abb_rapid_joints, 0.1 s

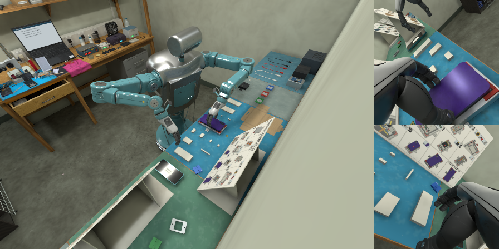R joints 9 107 12 136 72 -58 60, 473 -325 96, 0 0 -100, 100 0 0, 75, tips 15 2 124, 21 91 125, 4 92 125. L joints 110 27 -94 107 90 -49 3, 487 -26 46, 1 -1 -100, -20 98 -1, 59, tips 16 -11 125, 21 -84 126, 4 -87 125. Torso joints 146. Base. Camera 999 -622 846, -54 41 -73, 63 78 -2
T_ROB_R: MoveAbsJ [8.6,107.0,12.1,136.3,72.4,-58.0,59.7], vmax, fine, tool0;
T_ROB_R: g_MoveTo 74.5;
T_ROB_R: Set_thumb [14.8,2.0,124.2];
T_ROB_R: Set_index [21.2,91.4,125.4];
T_ROB_R: Set_middle [4.1,91.6,125.1];
T_ROB_L: MoveAbsJ [109.9,26.7,-94.0,107.2,90.1,-49.2,2.7], vmax, fine, tool0;
T_ROB_L: g_MoveTo 58.9;
T_ROB_L: Set_thumb [15.6,-11.4,124.5];
T_ROB_L: Set_index [21.3,-84.2,125.6];
T_ROB_L: Set_middle [4.0,-86.6,125.5];
Set_torso [146.3];
Set_base [0.0,0.0,0.0];

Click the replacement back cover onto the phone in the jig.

T_ROB_R: g_MoveTo 74.4;
T_ROB_R: Set_index [21.2,91.6,125.3];
T_ROB_R: Set_middle [4.2,91.1,125.1];
T_ROB_L: MoveAbsJ [109.5,26.6,-94.0,106.5,90.5,-49.2,1.3], vmax, fine, tool0;
T_ROB_L: g_MoveTo 44.0;
T_ROB_L: Set_thumb [15.9,-16.1,124.4];
T_ROB_L: Set_index [21.3,-82.8,125.6];
T_ROB_L: Set_middle [4.0,-83.8,125.3];
